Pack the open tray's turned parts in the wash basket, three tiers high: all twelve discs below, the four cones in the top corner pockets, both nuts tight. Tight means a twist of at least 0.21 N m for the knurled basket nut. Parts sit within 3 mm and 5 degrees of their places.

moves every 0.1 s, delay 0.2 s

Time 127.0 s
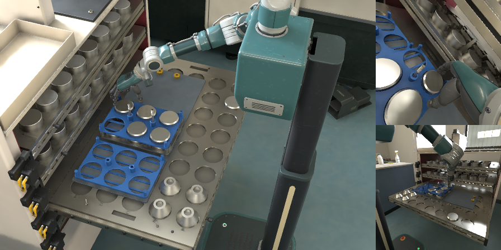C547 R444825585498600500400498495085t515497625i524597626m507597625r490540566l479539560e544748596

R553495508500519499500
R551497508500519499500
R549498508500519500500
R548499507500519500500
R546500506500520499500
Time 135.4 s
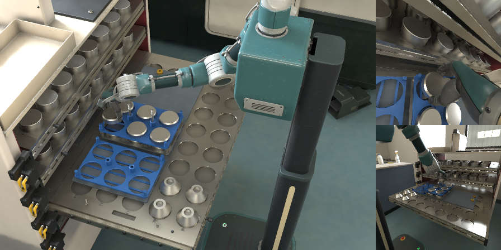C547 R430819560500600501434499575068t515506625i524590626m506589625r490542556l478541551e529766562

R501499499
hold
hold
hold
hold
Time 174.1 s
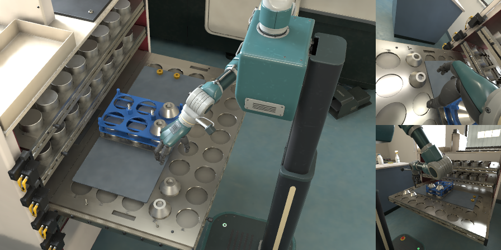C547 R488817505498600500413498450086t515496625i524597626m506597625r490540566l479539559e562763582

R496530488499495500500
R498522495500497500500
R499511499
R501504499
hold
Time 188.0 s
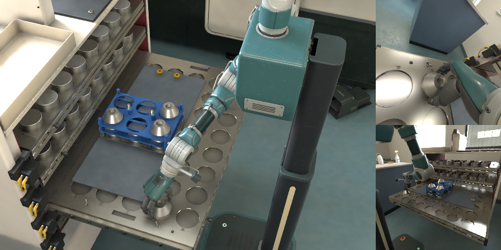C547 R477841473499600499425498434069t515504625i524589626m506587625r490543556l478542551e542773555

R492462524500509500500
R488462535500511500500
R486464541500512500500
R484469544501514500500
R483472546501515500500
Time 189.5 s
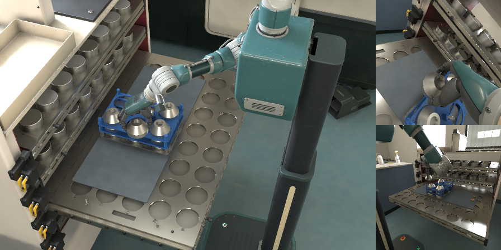C547 R455804534498600499400498498068t515505625i524589626m506587625r490543556l478542551e549762583

R481494552500516500500
R482497552500515501500
R482501553501515501500
R483506551501514501500
R486516542501512500500
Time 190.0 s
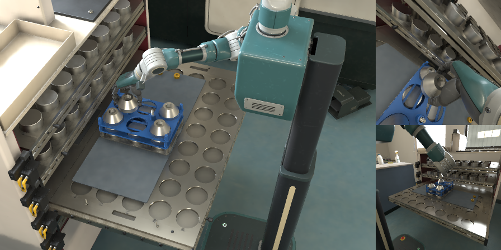C547 R445801562498600499404499527068t515505625i524589626m506587625r490543556l478542551e548758587

R490525531501510500500e492500496
R495527515500507501500
R498521504500504501500
R501511498
R501503498
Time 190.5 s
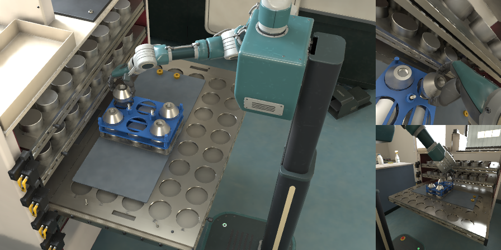C547 R438811582498600500411499546068t515505625i524589626m506587625r490543556l478542551e544758586

hold
hold
hold
R500503499502500499500
R500508500503500499500
R500511500503500499500
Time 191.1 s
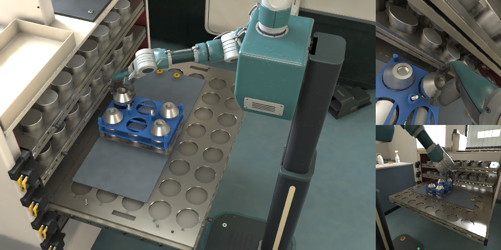C547 R438815582498600500412498547068t515505625i524589626m506587625r490543556l478542551e544759585

R501510500
R501507499
R501506499t502527497i498485499m500489498
Rt501509500i499495500m500496500
Rt500499500i500501500m500501500
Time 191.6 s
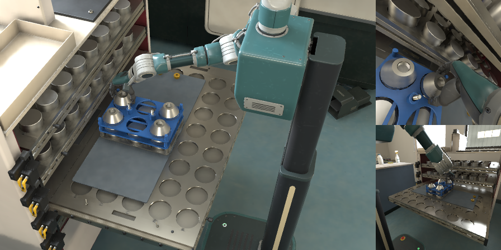C547 R438820583499600503412498547068t515505625i524589626m506587625r490543556l478542551e543760583

R501500499t500499500i500501500m500501500
Rt500499500i500502500m500502500
Rt500499500i500502500m500502500
Rt500495500i500506500m500506500r500499501l500499501
Rt500494500m500507500l500499504
Rt501496500r500498506l500499503
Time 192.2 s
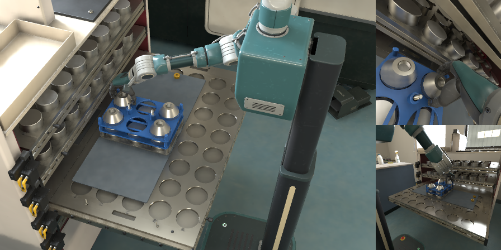C547 R438821583499600503412498547075t514501625i524592625m506590625r490543556l478542551e543760582

Rt501500500r500499504l501499506
Rr501497504l501499504
Rr500499505l501499504
hold
Rt500499500r500501503
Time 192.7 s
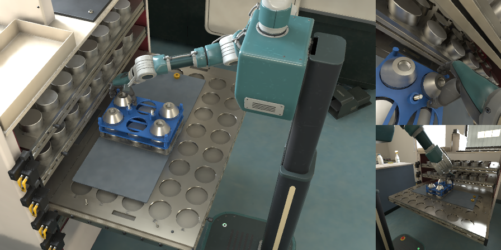C547 R438821583499600503412498547084t515497625i524597625m506597625r490540562l479539558e543760582

R500498499
R501490499500501500500
R502480502t500501500i499498500m500497500
R508477514500503500500t500507500i499492500m500491500
R515480529500506501500t500510500i500488500m500488500
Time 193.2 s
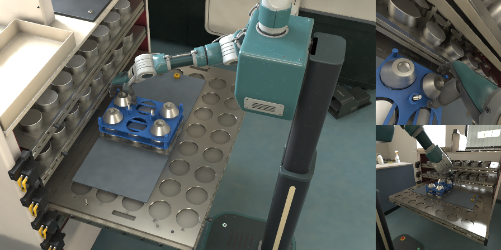C547 R438819583499600503412498548085t515496625i524597625m506597625r490540566l479539559e543760582

R522489541500508501500t500510500i500489500m500488500
R524496547500510501500t500509500i500489500m500488500e520489519
R525502549500511501500t500509500i500489500m500490500
R525504549500511501500t500509500i500495500m500495500
R525507548501511501500t500508500i500496500m500497500
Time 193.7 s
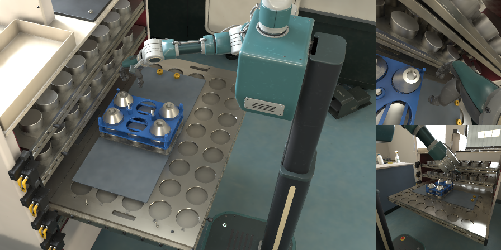C547 R447812602498600503419497559056t515509625i524580626m506579625r490540566l479539559e551756590

R525509548501512501500t500506499i500495499m500495499
R525512547500512501500t500500499i500498500m500499500
R524514547500512502500t500503499i500498500m500498500
R523518546501511502500t500501500i500501500m500501500e504496504
R523522544501511501500m500501500
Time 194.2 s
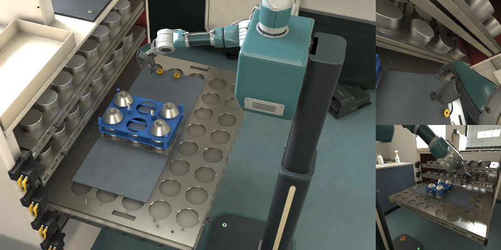C547 R460818627497600503433496574040t515518624i524573625m506573625r490540566l479539559e559752595

R520526537501509501500i500501500
R516528529500508501500
R510525517
R505520508501503500500
R502511501501502500500
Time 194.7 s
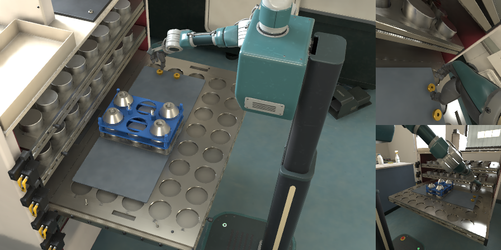C547 R470831647496600504447495584040t515520624i524574625m506574625r490540566l479539559e558753595

hold
hold
R501499499
hold
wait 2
R501504499
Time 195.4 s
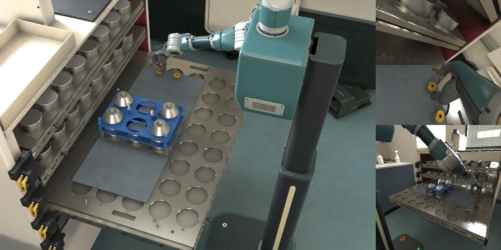C547 R470835648496600504448494585040t515520624i524574625m506574625r490540566l479539559e555754593

R501510499
R501513499
R500511499t500502500i500498500m500498500
R501508499t500505500
R501505499t500501500
Rt500505500i500497500m500498500
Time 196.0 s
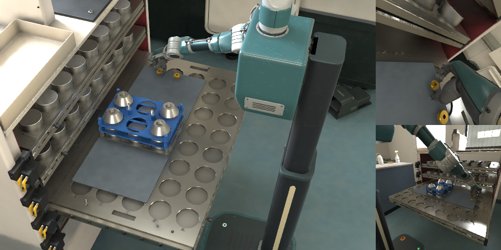C547 R470840649496600504448494585039t515520624i524574625m506574625r490540566l479539559e552755591

Rt500498500i500499500m500500501
Ri500501500
Rt499503500i500496500m500495500
Rt500504500
Ri500495500m500494499
Rt500504500i500495500m500495500
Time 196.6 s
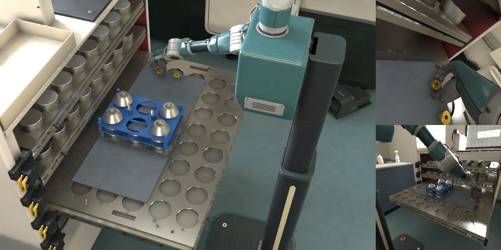C547 R470841649496600504448494585034t515522624i524571625m506571626r490540566l479539559e551756590

hold
Rt500501500
Rt501511497i499495498m500495498r500500499l500500499
Rt502523492i498489496m499490495r500500497l500500497
Rt503527490i498488495m499489494l501500497
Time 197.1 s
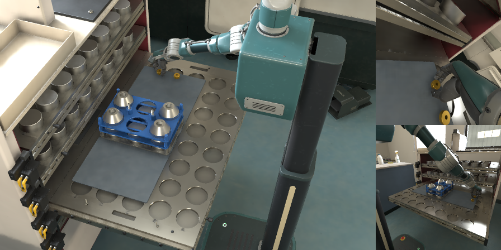C547 R470841649496600504448494585023t515527625i524565626m506564626r490540566l479539559e551756590

Rt502523491i498488496m500490495r500500497
Rt502523492i498487496m500489496r500500497l501501498
R500499499l500500498
R500494498r500500497l500500498
R500485498500499500500t502521493i499488497m500490496r500500497l500500498
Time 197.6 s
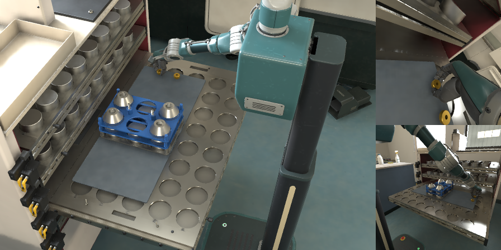C547 R470842649496600504448494585019t515530623i523564625m506563624r490540562l479539556e551756590

R500474494500497500500t501519494i499490497m500492496l500501498
R497465485500493500500t501516495i499491497m500493497r500501498l500501498
R493462474500488500500t501514496i498492497
R490463465500484500500t502513497i498493498m500494498r499501499l500501499e521485515
R488468458500483500500r499501499l500501499e516485514
